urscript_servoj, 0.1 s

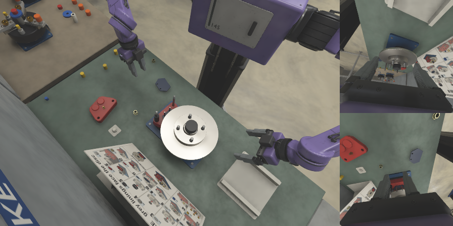R joints 124 98 46 140 -67 -88 -5, 339 -272 187, 6 24 -97, -96 27 0, 36. L joints 123 76 40 116 -32 -64 -60, 421 226 199, -4 -64 -77, 100 -7 1, 94. Torso joints 844. Base. Camera 757 78 888, -40 -18 -90, -49 87 5
servoj([2.1598, 1.7061, 0.8078, 2.4496, -1.1704, -1.5439, -0.0842]) # right
rq_move(158) # right
servoj([2.1513, 1.3276, 0.6957, 2.0199, -0.5558, -1.1121, -1.0527]) # left
rq_move(0) # left
set_torso([0.844])
set_base([0.000, 0.000, 0.0000])

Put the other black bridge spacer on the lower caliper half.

servoj([2.1600, 1.7009, 0.8066, 2.4468, -1.1703, -1.5408, -0.0843]) # right
servoj([2.1978, 1.4399, 0.6675, 2.0434, -0.6097, -1.1610, -0.9985]) # left
set_base([-0.003, 0.000, -0.0358])
